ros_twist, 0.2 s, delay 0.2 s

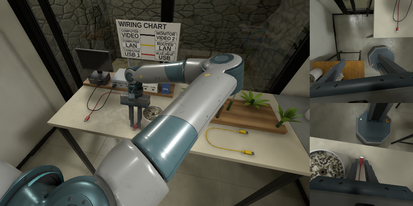R 491 -206 816, -26 4 -97, 12 99 0, 25. L 403 382 1086, 0 0 -100, 0 -100 0, 128. Base. Camera 46 -344 1397, 72 7 -69, 9 -100 0

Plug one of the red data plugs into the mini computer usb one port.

right_twist: {linear: {x: 0.000, y: 0.000, z: 0.000}, angular: {x: 0.00, y: 0.00, z: 0.00}}
right_gripper: {position: 0.000}
left_twist: {linear: {x: 0.000, y: 0.002, z: -0.001}, angular: {x: 0.00, y: 0.00, z: 0.00}}
left_gripper: {position: 0.128}
cmd_vel: {linear: {x: 0.000, y: 0.000}, angular: {z: 0.00}}
